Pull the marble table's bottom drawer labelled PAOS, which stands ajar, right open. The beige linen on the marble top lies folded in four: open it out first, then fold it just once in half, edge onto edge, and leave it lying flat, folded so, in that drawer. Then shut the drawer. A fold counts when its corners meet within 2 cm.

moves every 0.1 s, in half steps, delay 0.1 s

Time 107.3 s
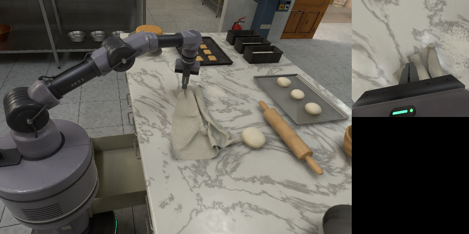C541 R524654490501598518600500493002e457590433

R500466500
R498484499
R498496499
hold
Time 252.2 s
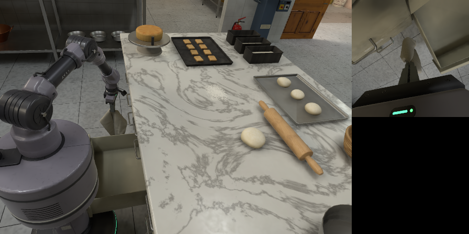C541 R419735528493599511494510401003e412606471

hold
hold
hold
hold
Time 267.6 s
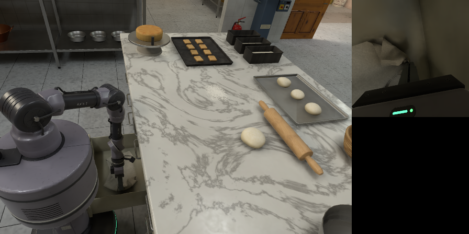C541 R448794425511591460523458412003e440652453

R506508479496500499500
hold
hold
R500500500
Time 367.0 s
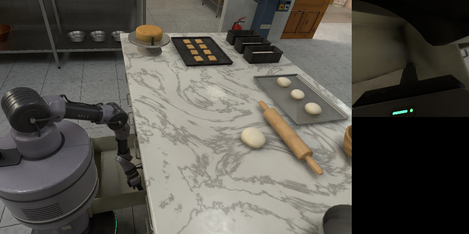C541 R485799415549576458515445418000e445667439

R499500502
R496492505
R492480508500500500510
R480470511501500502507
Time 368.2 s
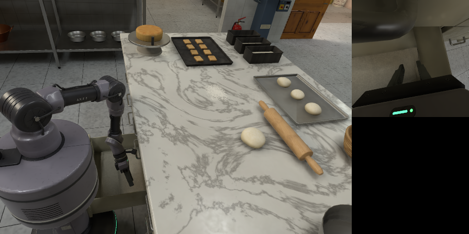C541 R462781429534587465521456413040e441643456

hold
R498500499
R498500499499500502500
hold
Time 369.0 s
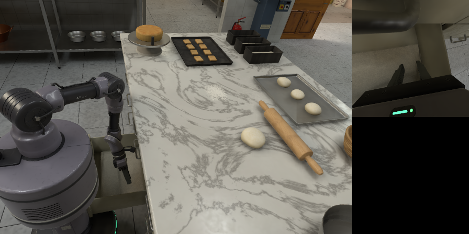C541 R458779431532588466524457413040e440640458

R445438534500478515497
R434428542500474516500
R429426540499472518500
R424428541498468516500
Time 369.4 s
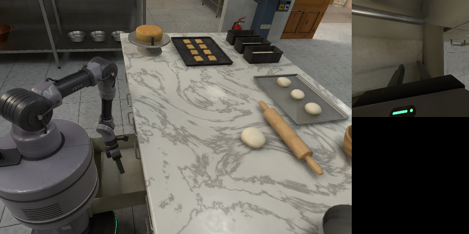C541 R448767438529591471540461417040e432626465

R420434540499464512500
R417444539500460508500
R413456536501456504500
R411466536504452501500
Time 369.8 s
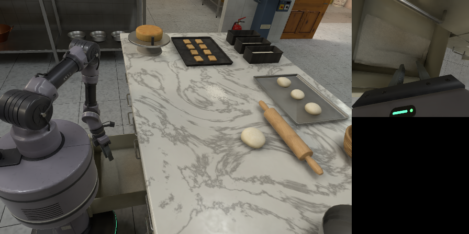C541 R428751448530593480567465435037e414610471

R409472535505450497500
R408478533505450495500
R408484531504450495500
R410496525502448494500
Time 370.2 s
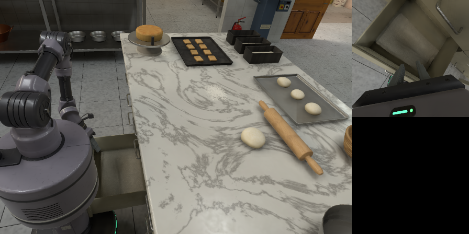C541 R409745455538593496585464463037e385604473

R411514513500450492497
R422542497497454487500
R434566482495460486500
R448580469494468486500
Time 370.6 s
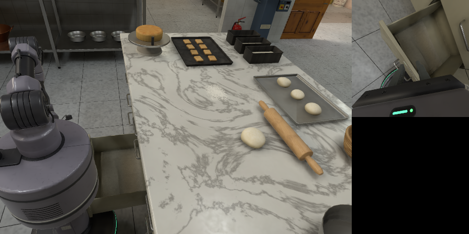C541 R391751456545589509589455495034e356610467

R461584462492476485500
R468586460491478487500
R473586463491480489500
R492586477494484492500
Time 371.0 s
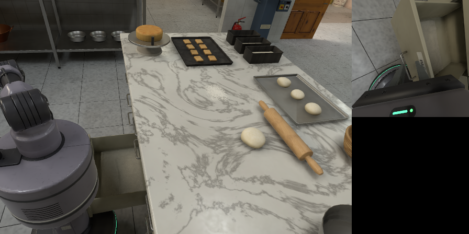C541 R383770448553583513582445514034e335633455

R513582491497490495500
R527572501498494499500
R533560507
R529544508
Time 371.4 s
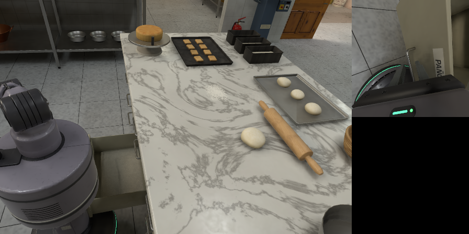C541 R387787446556581515579442521034e335652449

R519530505499500502466
R510514503
R501504502
hold
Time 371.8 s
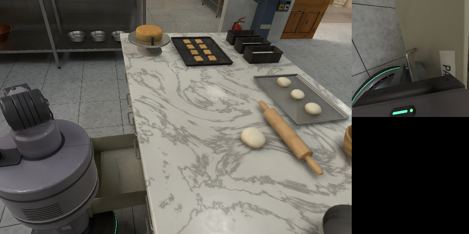C541 R390792447556582514579442521020e342659451

R500500500502500501500
hold
hold
hold
R515498504
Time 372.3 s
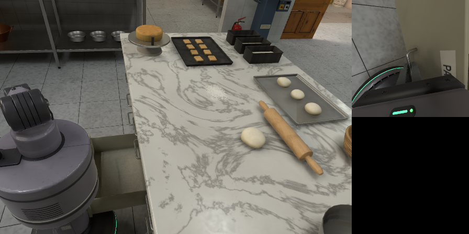C541 R390792447556582515579443521010e342659451

R533498509
R554498515
R569498519
R580498520
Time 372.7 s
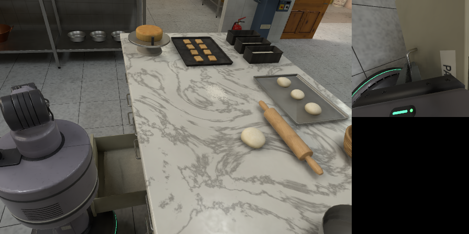C541 R397793449555582515579443522010e349659456

R581498521
R583498521
R583498521
R581498521
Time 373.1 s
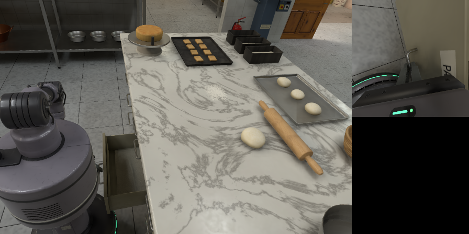C541 R415793453554583515580444522010e372660465

R581498521
R583498521
R583498521
R583498523
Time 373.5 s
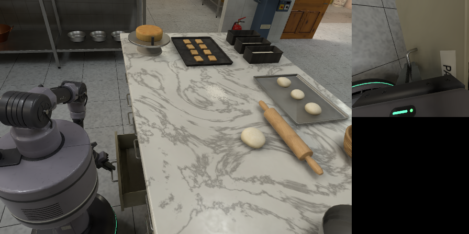C541 R432793458554582515580443522010e397659467

R583498523
R583498523
R579498522
R567498519
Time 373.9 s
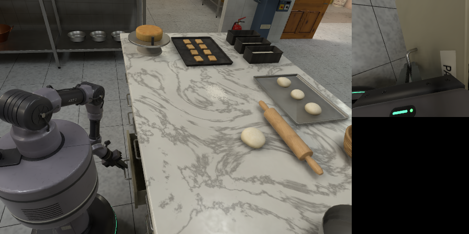C541 R450793463555582515579443522010e417658464

R552498514
R539498511
R529498508
R521498506
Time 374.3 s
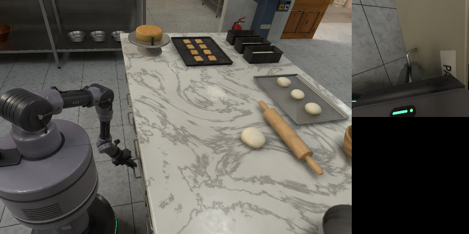C541 R462793466555582515579443522010e427657460

R517498505
hold
hold
R503498503501502498522
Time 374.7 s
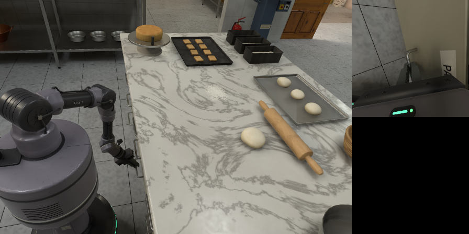C541 R465793467555582515579443522010e429657459

R501496502
R496488501
R485478496
R473462493
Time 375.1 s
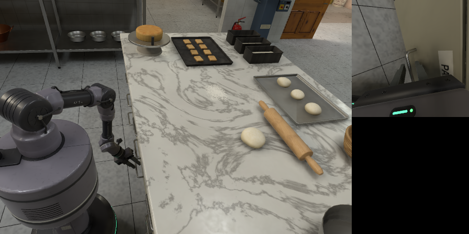C541 R464791467555582515579443521032e428656459

R461448489
R447440487
R440440483
R440444483
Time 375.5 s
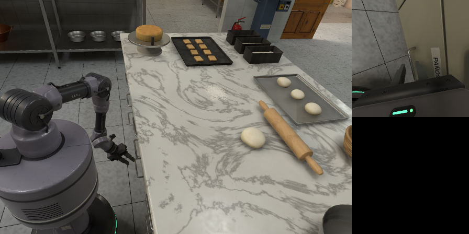C541 R455779464556582515579442521032e423646465

R446452485
R460466489
R475478493
R488488497
